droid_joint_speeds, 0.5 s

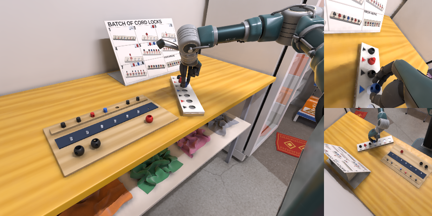R joints 112 57 -117 105 -115 93 -67, 546 -327 59, -1 0 -100, 41 -91 -1, 19, tips 15 29 124, 24 63 126, 6 63 125, -10 42 58, -22 42 52. Torso joints 530. Base. Camera 138 249 367, 57 -62 -53, -71 -70 4

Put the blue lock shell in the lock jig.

[-0.03, 0.01, -0.02, 0.00, -0.03, -0.04, 0.04, 0.95, 0.000, 0.000, 0.000, 0.000, 0.000, 0.000, 0.000, 0.000, 0.000, 0.000, 0.000, 0.000, 0.000, 0.000, 0.000, 0.000, 0.000, 0.000, 0.000]
